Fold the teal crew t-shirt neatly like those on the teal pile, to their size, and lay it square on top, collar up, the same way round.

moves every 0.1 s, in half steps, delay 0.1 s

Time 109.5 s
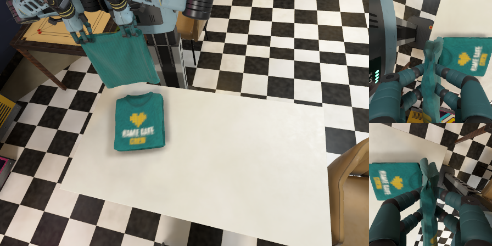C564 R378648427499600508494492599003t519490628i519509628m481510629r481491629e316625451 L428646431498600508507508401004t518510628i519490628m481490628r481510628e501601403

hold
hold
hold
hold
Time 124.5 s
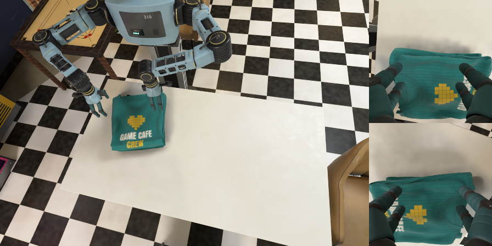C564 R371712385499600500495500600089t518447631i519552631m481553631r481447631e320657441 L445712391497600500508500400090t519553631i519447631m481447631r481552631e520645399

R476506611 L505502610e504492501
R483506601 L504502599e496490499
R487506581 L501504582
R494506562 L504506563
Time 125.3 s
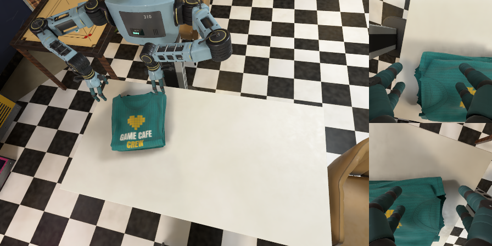C564 R367714405499600501495499600089t518447631i519552631m481553631r481447631e313657458 L446713411498600500507501400090t519553631i519447631m481447631r481552631e520643399

L501500502
hold
R501500504t500495500i500506500m500505500r500495500 L501500504t500505500i500494500m500495500r500506500
R503506515 L499506514
R504512528i500505500 L496512528m500495500
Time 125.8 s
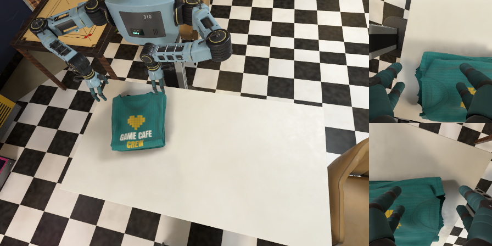C564 R367714405499600501495499600096t518443631i519556631m481556631r481444631e313657458 L446713412498600501508501400097t519557631i519444631m481444631r481556631e520643399

R506526545 L494526544i500498500
R507538557 L491538557
R508548563 L489548563
R508554561 L490554561
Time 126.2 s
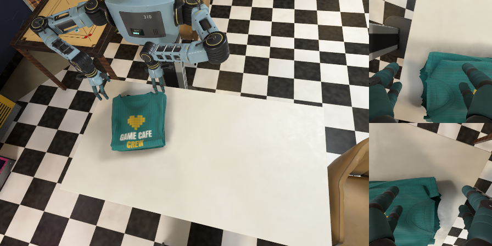C564 R368719412499600501495499600100t518442631i519558631m481558631r481443631e312658463 L444718419498600501507501400100t519558631i519442631m481442631r481558631e515646397

R508560555 L491560555
R507566549 L491564549
R505566540 L492566541
R504564534 L494564534
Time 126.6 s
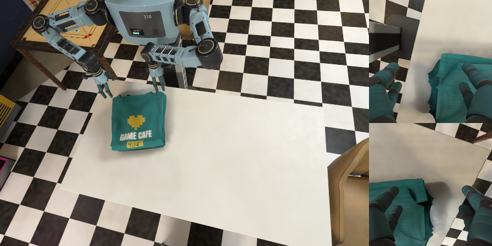C564 R369729420499600501495499600100t518442631i519558631m481558631r481443631e311660467 L443728426498600501507501400100t519558631i519442631m481442631r481558631e509652395

R504554526 L496554526
R504542519 L500542518
R503526513 L502526511
hold
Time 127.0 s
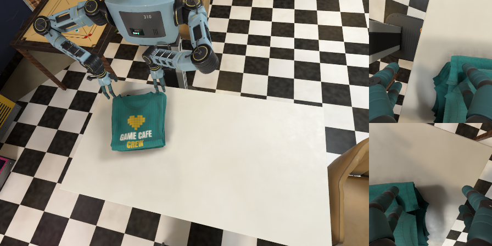C564 R369736423499600501495499600100t518442631i519558631m481558631r481443631e311661467 L442735429498600501507501400100t519558631i519442631m481442631r481558631e505657394

L501506502
hold
hold
hold
hold
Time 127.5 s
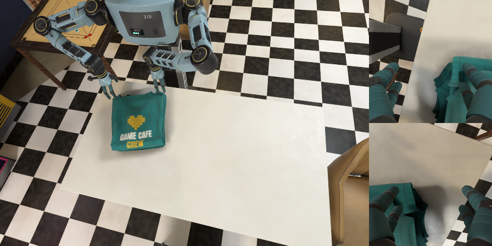C564 R369737424499600501495499600100t518442631i519558631m481558631r481443631e311661468 L442736429498600501507501400100t519558631i519442631m481442631r481558631e505657394

hold
R504500499
hold
hold
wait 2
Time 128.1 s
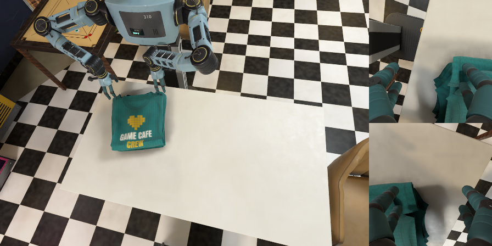C564 R369737423499600501495499600100t518442631i519558631m481558631r481443631e311662467 L442736429498600501507501400100t519558631i519442631m481442631r481558631e505657394

R502502500 L501502502
R502506500 L501508502
R502512500 L503514503
R502518500 L504518501e498504500
R502520500 L504520501e496502499
R502522500 L502522500e496506499
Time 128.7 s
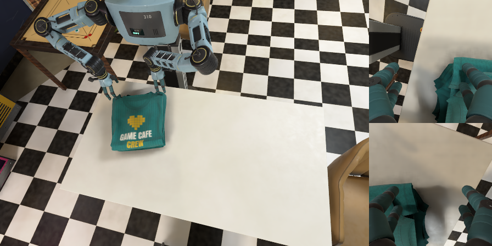C564 R369739423499600501495499600100t518442631i519558631m481558631r481443631e311663466 L442738429498600501508501400100t519558631i519442631m481442631r481558631e505658394

R502520500 L502522500
R502518500 L502520500
R502516500 L502516500
R502512500 L502512499
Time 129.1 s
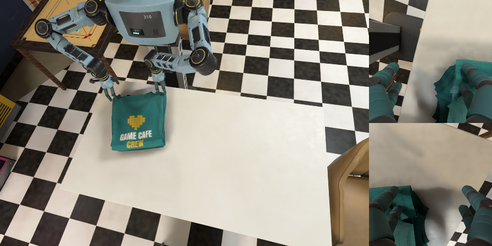C564 R369742423499600501495499600100t518442631i519558631m481558631r481443631e312664465 L442741429498600501507501400100t519558631i519442631m481442631r481558631e504659394

R501508502 L504508501
Rr500499500
Lr500499500
L502506499
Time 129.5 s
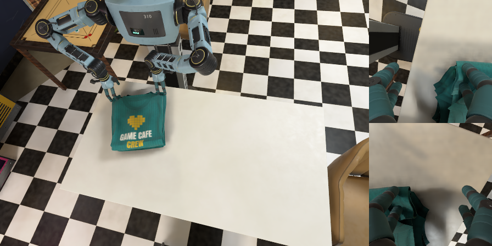C564 R369743423500600500495500600100t518442631i519558631m481558631r481442631e312664466 L442742429497600500507500400100t519558631i519442631m481442631r481559631e504660394

hold
hold
R504502501r500499501 L500504500
R505502503 L498504501
R509502504 L491502502
